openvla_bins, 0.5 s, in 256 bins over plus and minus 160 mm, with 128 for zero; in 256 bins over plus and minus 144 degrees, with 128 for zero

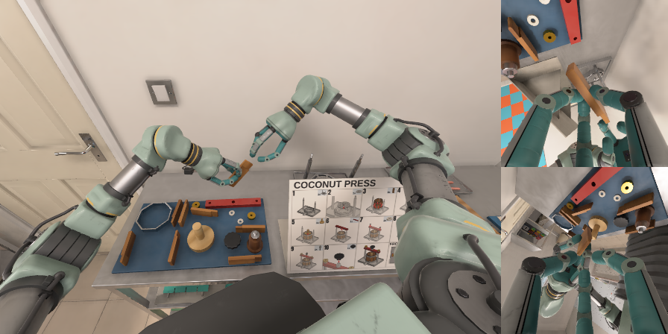R 19 -42 577, -65 71 27, 38 61 -69, 24, tips 0 -20 146, 17 10 147, -18 10 146. L -49 26 595, 65 35 67, -38 -61 69, 7, tips 0 17 147, 6 -6 144, -8 -5 144. Base. Head -24 41. Camera 631, 0 -75 -67

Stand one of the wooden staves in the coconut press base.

111 149 136 125 129 128 45 128 128 128 128 128 128 128 128 128 128 128 128 128 128 128 0 128 127 128 129 128 129 128 128 128 128 128 128 128 128
